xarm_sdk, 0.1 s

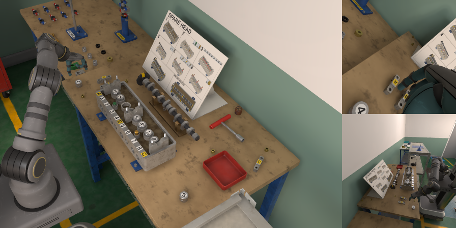R 407 469 99, 0 0 -100, 100 2 0, 42, tips 12 1 105, 13 76 106, 6 36 62. Base. Camera 67 -782 1101, 39 58 -72, 84 -54 2
arm.set_servo_cartesian([406.8, 469.1, 98.9, -179.9, 0.1, 91.4])
arm.set_gripper_position(448)
arm.move_thumb(12.4, 1.3, 104.9)
arm.move_index(13.2, 76.3, 105.6)
arm.move_middle(5.6, 36.3, 62.5)
base.move(0.0, 0.0, 0.0)

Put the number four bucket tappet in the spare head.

arm.set_servo_cartesian([400.5, 484.7, 58.2, -179.9, 0.2, 90.4])
arm.set_gripper_position(449)
arm.move_thumb(12.3, 1.4, 104.9)
arm.move_index(13.3, 76.5, 105.6)
arm.move_middle(5.6, 36.3, 62.6)
base.move(-0.1, -0.1, 0.0)
